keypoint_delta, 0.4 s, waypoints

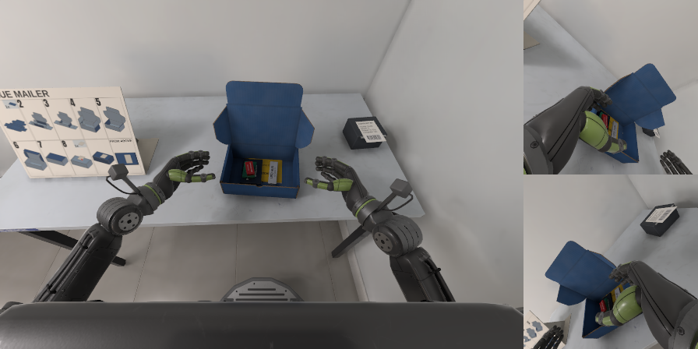R 140 427 310, -88 16 45, 48 19 86, 75, tips 15 4 125, 21 92 126, 4 94 125, -13 93 121, -28 96 106. L -147 431 332, 94 16 31, 34 -19 -92, 77, tips 15 -1 124, 21 -92 126, 4 -94 125, -13 -94 121, -28 -96 106. Base. Head 0 55. Camera 1419, 0 82 57, 100 0 0

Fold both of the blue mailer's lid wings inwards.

R554491563506513452460518436t500508500i500492500m500490500r500492500l500491502 L448487570487512461530517430t500486500i500509500m499509500r500508500l500507502 B500500500
